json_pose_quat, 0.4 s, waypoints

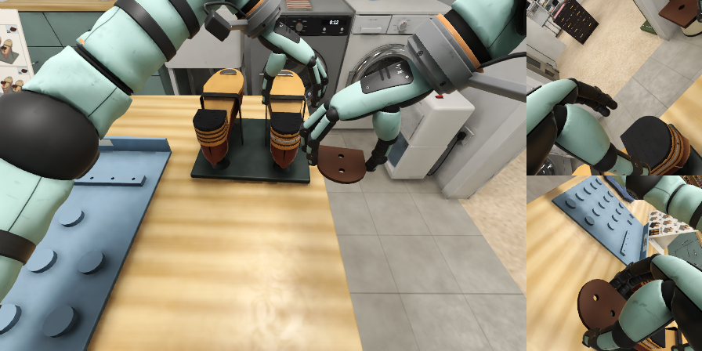R 460 -97 204, 0 0 -100, 21 98 0, 55, tips 13 5 104, 18 72 105, 4 74 105. L 618 -48 194, 0 0 -100, 6 100 0, 70, tips 13 2 105, 18 -81 105, 3 -81 105. Base. Head 0 29. Camera 256 -1 398, 67 0 -74, 0 -100 0
{"right": {"position": [0.460, -0.097, 0.204], "rotation": [0.002, 0.108, 0.994, 0.001], "gripper": 0.055, "thumb": [0.013, 0.005, 0.104], "index": [0.018, 0.072, 0.105], "middle": [0.004, 0.074, 0.105]}, "left": {"position": [0.618, -0.048, 0.194], "rotation": [0.002, 0.030, 1.000, 0.001], "gripper": 0.070, "thumb": [0.013, 0.002, 0.105], "index": [0.018, -0.081, 0.105], "middle": [0.003, -0.081, 0.105]}, "base": [0.000, 0.000, 0.000], "head": [-0.001, 0.499]}

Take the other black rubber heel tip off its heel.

{"right": {"position": [0.460, -0.096, 0.204], "gripper": 0.041, "thumb": [0.013, 0.009, 0.104], "index": [0.018, 0.069, 0.105], "middle": [0.004, 0.073, 0.105]}, "left": {"position": [0.616, -0.045, 0.153], "rotation": [0.002, 0.036, 0.999, 0.000], "middle": [0.004, -0.081, 0.105]}}
